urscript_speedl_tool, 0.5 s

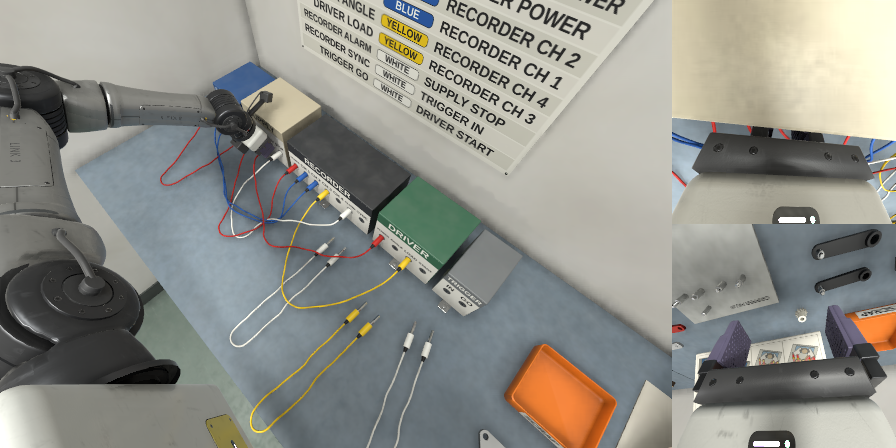R 437 553 -280, 0 100 0, -64 0 76, 94. L -199 629 576, 26 93 26, 71 0 -70, 22. Base. Head 50 62. Camera 1511, 0 88 47, 100 0 0

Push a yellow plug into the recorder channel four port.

speedl(in_tool([0.000, 0.000, 0.000, 0.00, 0.00, 0.00]), a=5) # right
rq_move(0) # right
speedl(in_tool([-0.009, 0.001, -0.036, 0.00, 0.00, 0.00]), a=5) # left
rq_move(195) # left
set_base([0.000, 0.000, 0.002])
set_head([0.00, 0.00])
